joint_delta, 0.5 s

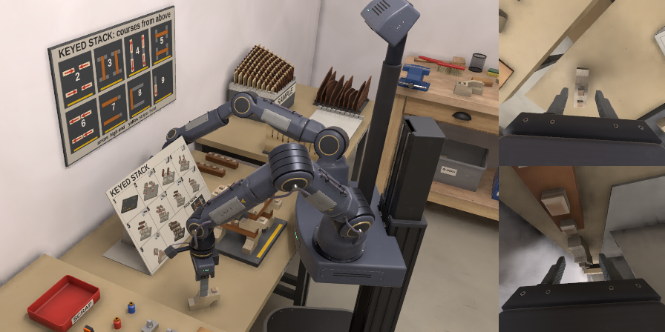R joints 18 71 -2 49 43 52 73, 709 -217 54, 40 67 -63, -86 51 0, 64. L joints 20 38 11 102 -40 44 37, 463 286 83, 0 0 -100, 31 -95 0, 52. Torso joints 535. Base. Camera 370 1317 1105, -2 -86 -52, -100 -2 6

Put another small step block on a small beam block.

R495519501483501495503500 B500500500
